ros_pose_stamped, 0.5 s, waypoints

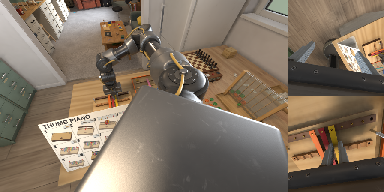R 457 -419 852, 0 0 -100, -78 -62 0, 13. L 624 108 1249, 0 0 -100, 0 -100 0, 110. Head -66 52. Camera 81 -69 1473, 25 -56 -79, -91 -41 0
right_pose: {position: {x: 0.4566, y: -0.4187, z: 0.8523}, orientation: {x: 0.901, y: -0.434, z: 0.000, w: 0.002}}
right_gripper: {position: 0.0130}
left_pose: {position: {x: 0.6241, y: 0.1082, z: 1.2494}, orientation: {x: -1.000, y: 0.000, z: 0.000, w: 0.000}}
left_gripper: {position: 0.1100}
head: {pan: -1.153, tilt: 0.906}

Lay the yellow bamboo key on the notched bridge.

right_pose: {position: {x: 0.4565, y: -0.4181, z: 0.8500}, orientation: {x: 0.901, y: -0.434, z: 0.000, w: 0.002}}
right_gripper: {position: 0.0000}
left_pose: {position: {x: 0.6241, y: 0.1081, z: 1.2494}, orientation: {x: -1.000, y: 0.000, z: 0.000, w: 0.000}}
head: {pan: -1.151, tilt: 0.906}
